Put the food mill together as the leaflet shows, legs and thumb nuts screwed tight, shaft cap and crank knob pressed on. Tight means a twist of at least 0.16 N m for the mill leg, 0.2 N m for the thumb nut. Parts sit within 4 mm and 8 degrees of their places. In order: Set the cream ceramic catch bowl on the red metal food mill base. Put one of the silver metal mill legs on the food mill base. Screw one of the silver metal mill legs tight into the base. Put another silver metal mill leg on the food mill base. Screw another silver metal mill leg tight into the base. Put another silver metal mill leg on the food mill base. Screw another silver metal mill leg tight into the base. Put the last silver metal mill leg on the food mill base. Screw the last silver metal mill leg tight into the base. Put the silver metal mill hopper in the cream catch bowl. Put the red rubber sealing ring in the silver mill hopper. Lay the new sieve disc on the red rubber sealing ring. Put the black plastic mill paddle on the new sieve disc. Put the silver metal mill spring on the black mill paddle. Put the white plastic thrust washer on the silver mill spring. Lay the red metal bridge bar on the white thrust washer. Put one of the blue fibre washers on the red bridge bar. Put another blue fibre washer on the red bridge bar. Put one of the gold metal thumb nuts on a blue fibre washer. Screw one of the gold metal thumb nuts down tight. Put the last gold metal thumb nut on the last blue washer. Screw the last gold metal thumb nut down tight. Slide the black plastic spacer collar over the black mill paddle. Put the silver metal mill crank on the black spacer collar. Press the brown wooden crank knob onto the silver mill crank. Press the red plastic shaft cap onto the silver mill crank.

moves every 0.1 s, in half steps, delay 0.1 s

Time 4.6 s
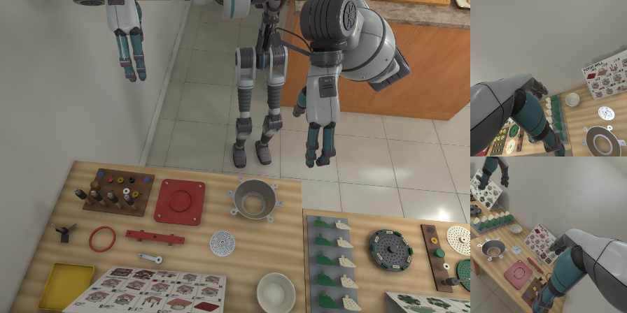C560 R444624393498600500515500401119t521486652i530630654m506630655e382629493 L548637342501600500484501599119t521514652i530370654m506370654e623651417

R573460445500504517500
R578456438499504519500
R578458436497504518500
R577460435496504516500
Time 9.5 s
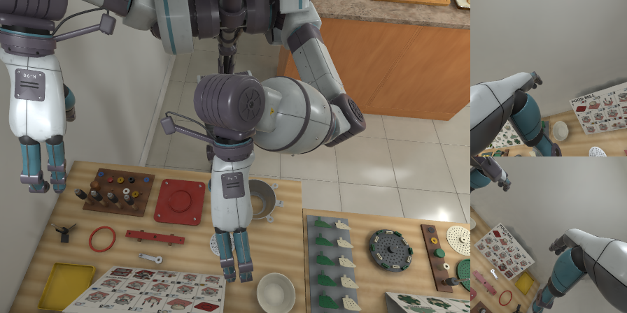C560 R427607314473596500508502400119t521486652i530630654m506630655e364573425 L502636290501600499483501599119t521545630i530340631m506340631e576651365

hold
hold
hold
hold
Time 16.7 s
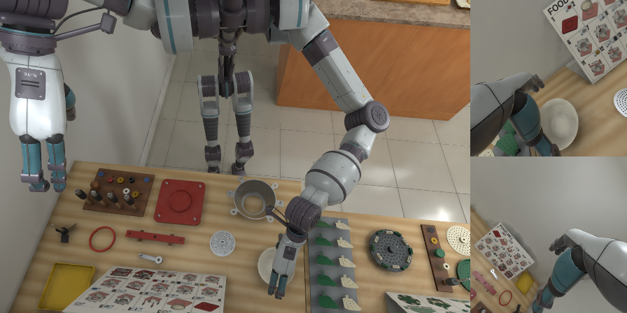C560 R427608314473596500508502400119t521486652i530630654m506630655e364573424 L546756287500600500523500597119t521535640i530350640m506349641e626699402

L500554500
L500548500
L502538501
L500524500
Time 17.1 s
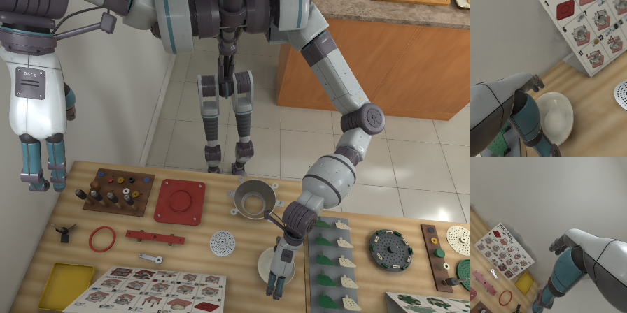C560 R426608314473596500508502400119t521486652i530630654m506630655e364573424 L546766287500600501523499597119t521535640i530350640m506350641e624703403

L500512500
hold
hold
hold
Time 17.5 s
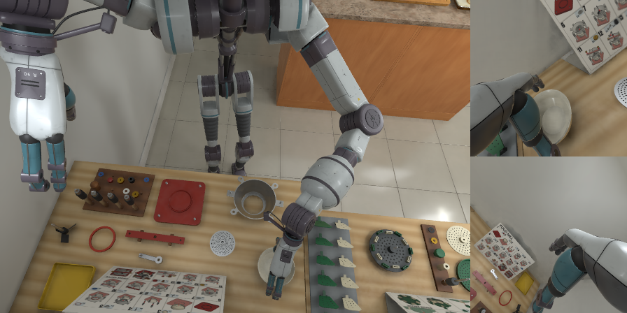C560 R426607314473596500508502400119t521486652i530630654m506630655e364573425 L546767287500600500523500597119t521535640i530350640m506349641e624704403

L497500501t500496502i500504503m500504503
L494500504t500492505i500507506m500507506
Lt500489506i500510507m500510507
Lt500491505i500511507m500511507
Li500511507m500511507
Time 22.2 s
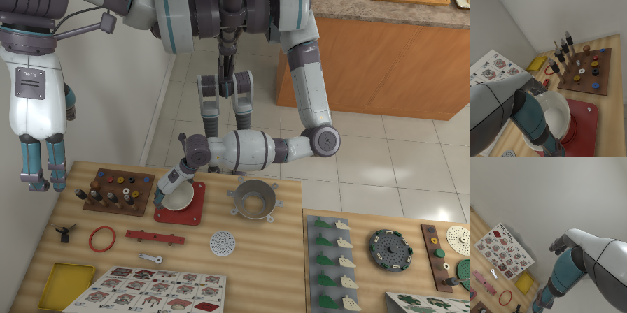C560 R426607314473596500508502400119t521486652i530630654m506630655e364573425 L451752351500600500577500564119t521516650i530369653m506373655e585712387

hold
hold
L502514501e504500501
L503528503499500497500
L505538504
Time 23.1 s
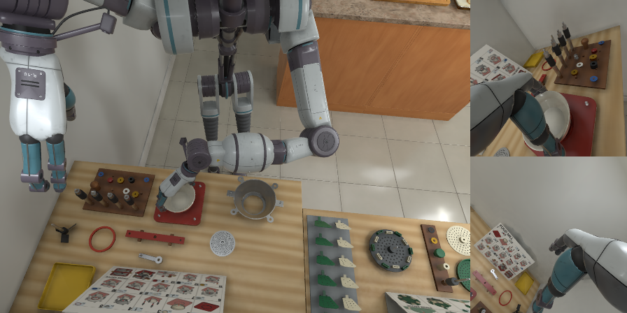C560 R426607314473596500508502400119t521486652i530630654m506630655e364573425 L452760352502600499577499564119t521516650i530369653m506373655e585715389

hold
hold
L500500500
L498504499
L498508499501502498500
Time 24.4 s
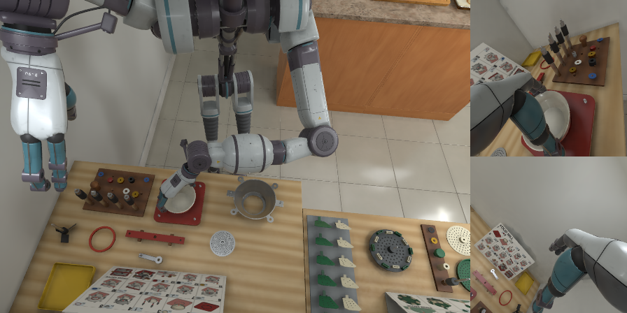C560 R427608314473596500508502400119t521486652i530630654m506630655e364573424 L452763352502600500577498563119t521516650i530369653m506373655e585716390

hold
hold
hold
Ri501500500
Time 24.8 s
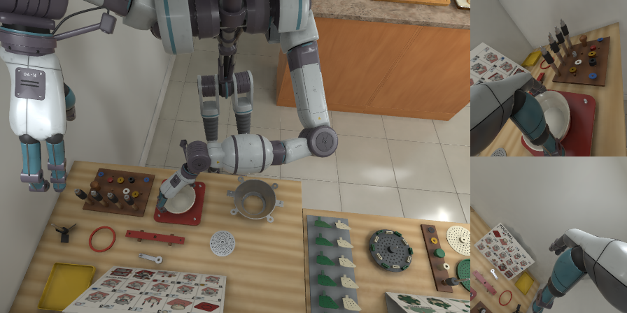C560 R426607314473596500508502400119t521486652i530630654m506630655e364573425 L452763352503600500577498563119t521516650i530369653m506373655e585716390

Ri502500500m502500500 Lt498492502m501508501
Ri503500500m503500500
hold
hold
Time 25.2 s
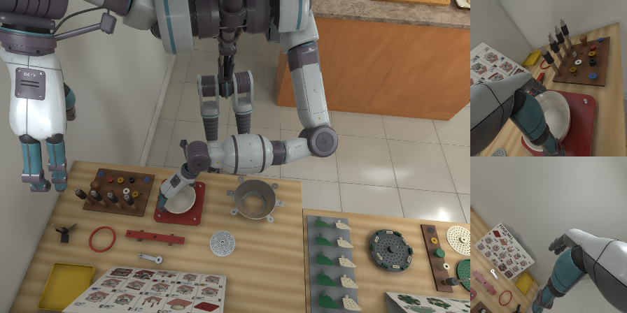C560 R426607314473596500508502400119t521486652i533629654m509630655e364573425 L452763352503600500577498563119t520517650i530369653m506373655e585716390

hold
Ri501500500
hold
R497516497500504500500t500503501i500494501m500497500 L500500500t500496501i500504501m500504500
R491542490500510500500t500506501i500490501m500493500 Lt500500499i500501500m500501500
R485576490501518498500t500509501i500489500m500490500 Lt500501500i500499500m500499500
R481600493499522497500t500511501i500490500m500489500 Lt499501499
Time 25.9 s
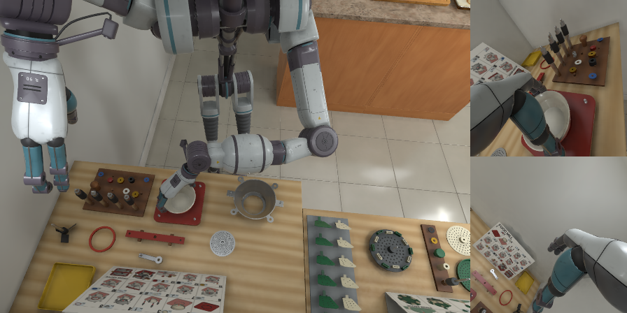C560 R425613313473596501504502400112t522491653i533621655m509625654e364574423 L452763352503600500577498563119t521518649i530369653m506373655e585716390

R482616502499524497500t500511500i500490500m500489500 Lt500500499i500499499m500499500
R482620508499526497500t500511500i500489500m500489500 Lt500500499i500498499m500498500
R483620511499526497500t500510500i500489500m500489500e484530485 Lt500505497i500495496m500495498
R485618511499526497500t500510500i500489500m500489500e486530482 L502502501t500508495i500489492m500488493
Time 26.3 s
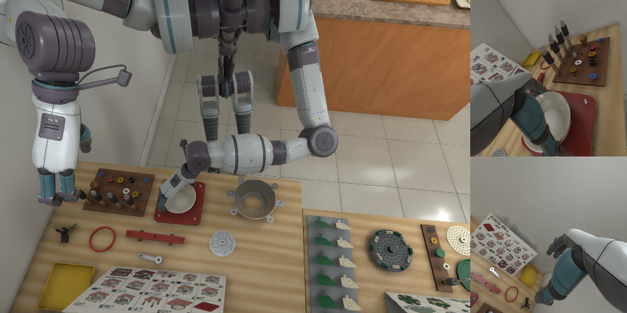C560 R422636314476597505487502401084t522505653i533608655m509611654e360579421 L452763352502600499577498563119t521520648i530367652m506371655e585716390

R486620514499526497500t500511500i500489500m501489500e489530479 Lt505511493i499489491m500486492
R485618516498526499500t500510500i500489500m501489500e493526478 Lt499505497i500493495
R484620519498526499500t500509500i500489500m500489500 Lt499500500m500495497
R485616522499526497500t500509500i500495500m500489500 Lt498498501
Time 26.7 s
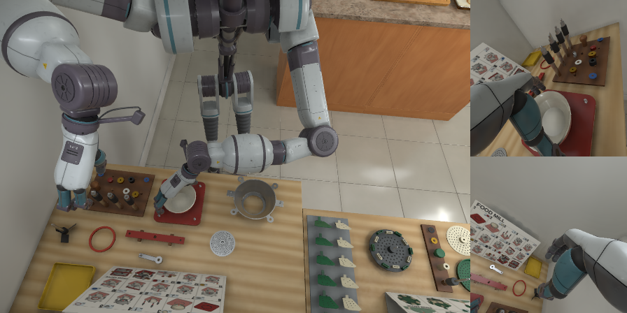C560 R419660316478597508469501405058t522517653i533594655m509597655e359585417 L452763352503600500577498563119t522530643i530356644m506357647e585716390

R484614524499526497500t500509500i500495500m500495500 L501484498
R484618526499526497500t500509500i500496500m500495500 L504460501
R485616528498526499500t500502499 L523440501
R484616530498528499500t501512497i499491498m499491498 L555436502499498497500
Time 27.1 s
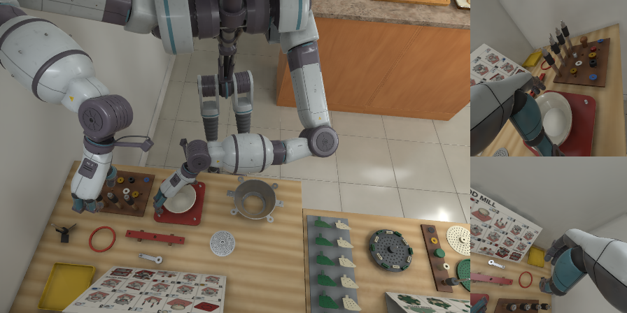C560 R416683321482598511452501412040t522527654i533587655m509589655e358591411 L453758352503600499577498563119t522528643i530356644m506356646e587714388

R485614533498526499500t500501500i501500500m500498500 L585452501e575464506
R486612537498526499500t500507499i500497499m500497499 L604476504500500496500
R485608544498526499500t499497501i501504501m500503501 L613492503500500496500
R483608549498526499500 L614498504500500496500
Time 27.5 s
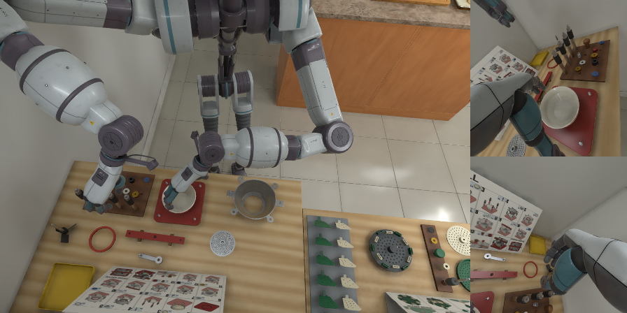C560 R413706328485598513437500423030t522533652i534583654m509584654e359598404 L470750353505600498577498564119t522528643i530356644m506356646e603708392

R483596549498524499500m500502501 L614496504
R485578550498520499500i500501500 L614496504500500496500e598468547
R488556542498516499500 L614498504e594464550
R492536531498510499500 L613496503500498496500e591462553
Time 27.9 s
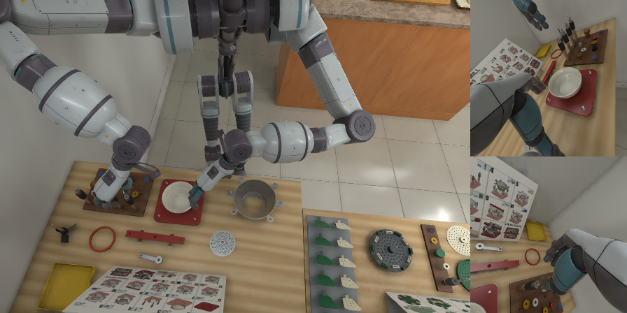C560 R410724338488598513425500433035t521530653i534586654m509586655e358605400 L493749353507600497577497564119t522528643i530356644m506356646e623703402

R496518516500506500500 L614498504500498496500e588462560
R500506506e499508497 L613496503500500496500
L613498503500500496500
L608498503
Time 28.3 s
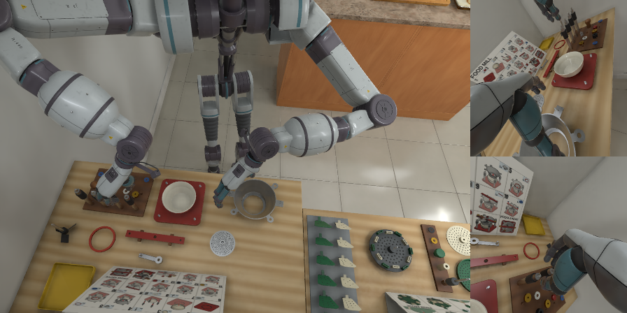C560 R410728341489598513423500436035t521530653i534586654m509586655e357607400 L516748354509599496577496564119t522528643i530356644m506356646e641695415

L597498503501498496500
L580498503
L557498503
L539500500499500497500
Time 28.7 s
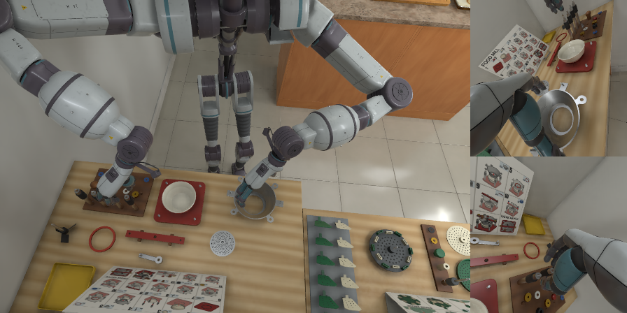C560 R410728341489598513423500436035t521530653i534586654m509586655e357607400 L534748355511599496576494565119t522528643i530356644m506356646e652689427

L520500499
L507500498
hold
hold
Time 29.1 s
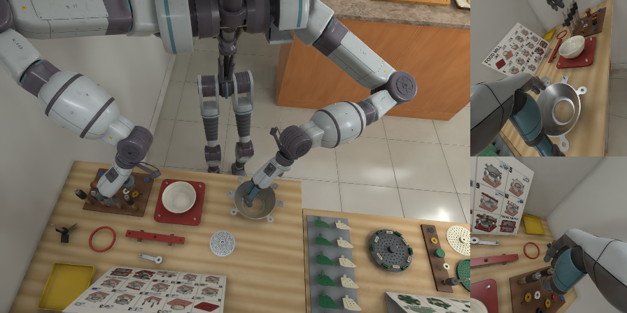C560 R410728341489598514423500436035t521530653i534586654m509586655e357607400 L538748355512599495576494565119t522528643i530356644m506356646e653688428

hold
R497524503
R493548506
R493564508
R497560503
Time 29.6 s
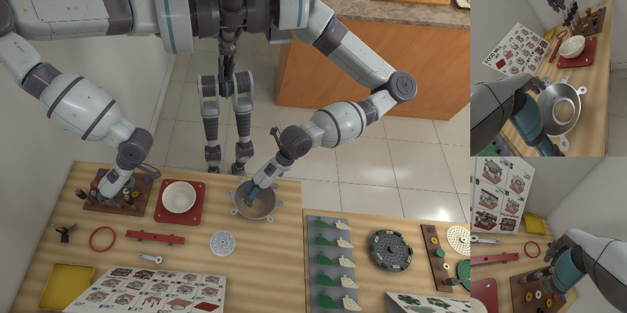C560 R409734342489598514423500436035t521530653i534586654m509586655e358610396 L538748355512599495576494565119t522528643i530356644m506356646e653688428

R499558502
R501556503
R502544501
R500528500
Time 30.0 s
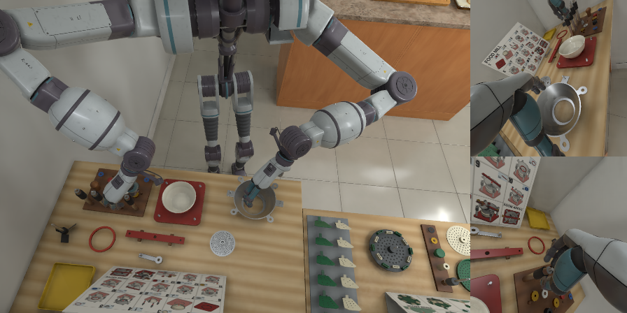C560 R408745342488598514423500436035t521530653i534586654m509586655e361615391 L538748355512599495576494565119t522528643i530356644m506356646e653688428

R500512500
hold
hold
hold
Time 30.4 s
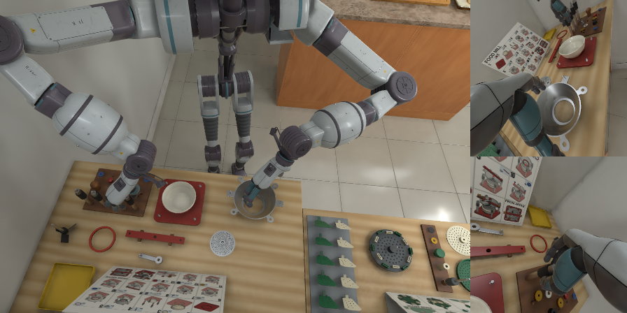C560 R408748342488598514423500436035t521530653i534586654m509586655e362616390 L538748355512599495576494565119t522528643i530356644m506356646e653688428

hold
R501500498t500503500i500497500m500496500
R499500497499502497500t500504500i500496500m500495500
Ri500496500m500495500
Rt500503500i500496500m500495500
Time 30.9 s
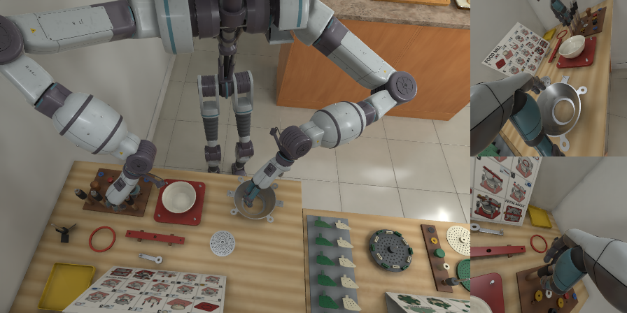C560 R408748342490599513422500437029t521533653i534583654m509582655e361616391 L538748355512599495576494565119t522528643i530356644m506356646e653688428

Rt500503500i500496500m500495500
Rt500503500i500496500m500495500
Rt500503500i500495500m500494500
Rt500503500i500495500m500494500
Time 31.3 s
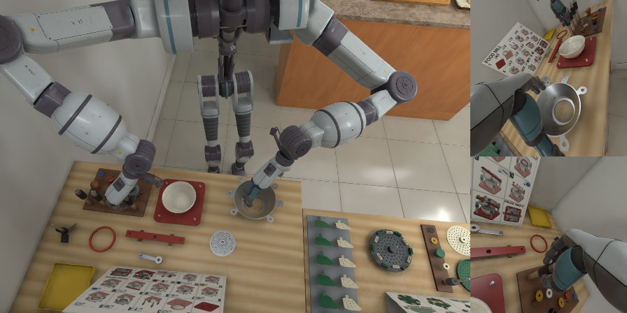C560 R408748342490599513422500437020t522536653i534578654m509577655e361616391 L538748355512599495576494565119t522528643i530356644m506356646e653688428

Rt500499500i500495500m500499499
Ri500498500m500501499
Rt500506498i499499499m500497498
Rt501512498i499498499m500494499
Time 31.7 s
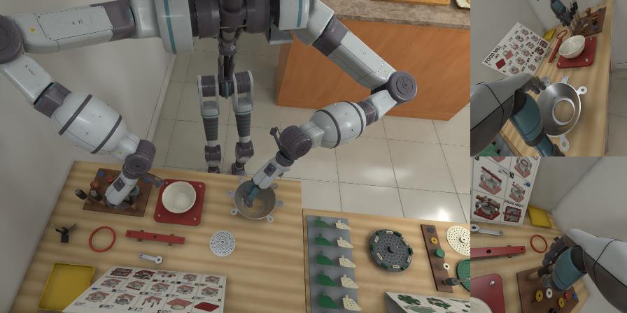C560 R408748342490599513422500437019t521535653i534574655m509575654e361616391 L538748355512599495576494565119t522528643i530356644m506356646e653688428

Rt501508498i499499499m500495499
Rt501508499i500497499
Rt500509498i499496499m500495498
Rt500510498i499495499m500494498
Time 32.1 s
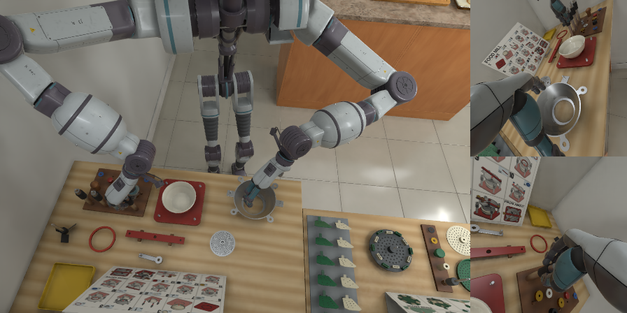C560 R408748342490599513422500437017t522537653i534575654m509574655e361616391 L538748355512599495576494565119t522528643i530356644m506356646e653688428

hold
hold
R500490500
R500478500
R500466500
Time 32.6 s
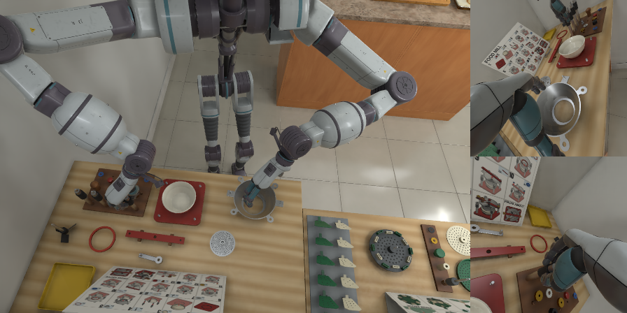C560 R408747342490599513422500437017t522537653i533575655m509574655e360616392 L538748355512599496576494565119t522528643i530356644m506356646e653688428

R502460501500498500500
R507458498500490500500t500511497m499494497
R513462494502480501500t500512497m499493497
R523472492500470500500t500514496i499494498m499492496
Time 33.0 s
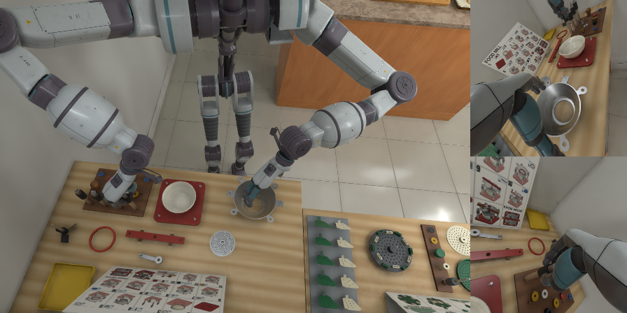C560 R409739342489599512425500434016t522537653i533575655m509573655e358612396 L538748355512599495576494565119t522528643i530356644m506356646e653688428

R530484490500464500500
R534490490500460500500
R534492490500460500500e504486501
R534494490498460499500e503488503
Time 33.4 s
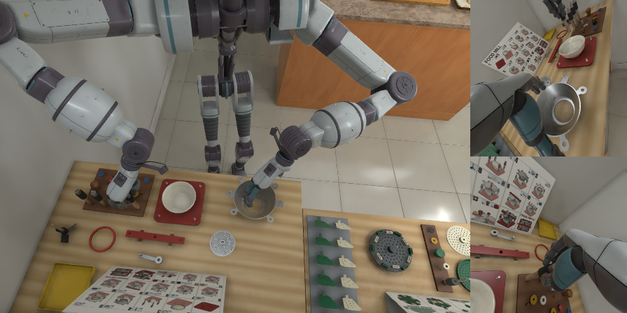C560 R415736339486598510444500417016t522537653i533575654m509573654e358609397 L538748355512599495576494565119t522528643i530356644m506356646e653688428

R533498491498460499500
R533496491499460497500
R533498493501460498500
R534500494501460498500
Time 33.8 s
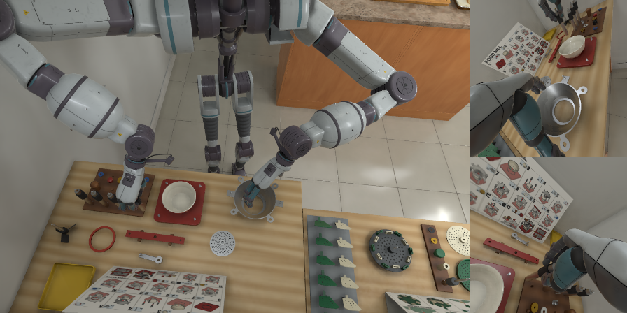C560 R422735337483598505469500405016t522537653i533575654m509573654e358608398 L538748355512599495576494565119t522528643i530356644m506356646e653688428

R534502494499460497500
R534502494499460497500
R532502495499462497500e500492504
R529502498501466498500e501492503
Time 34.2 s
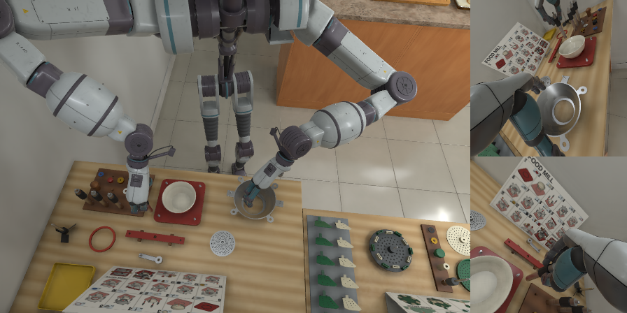C560 R429735336483598501497500400016t522537653i533575654m509573654e359607398 L538748355512599495576494565119t522528643i530356644m506356646e653688428

R524504499501472498500e499498502
R518502498499480497500e499502502
R511502500498488499500
R504502501500494500500
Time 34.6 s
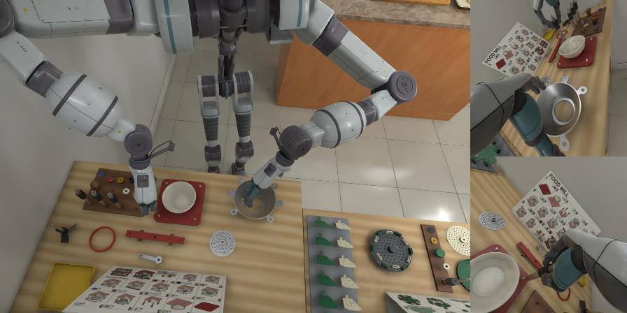C560 R433736335483599497515500401016t522537653i533575654m509573654e359606398 L538748355512599495576494565119t522528643i530356644m506356646e653688428

R502502501
R501498498501500498500
R500498500
hold
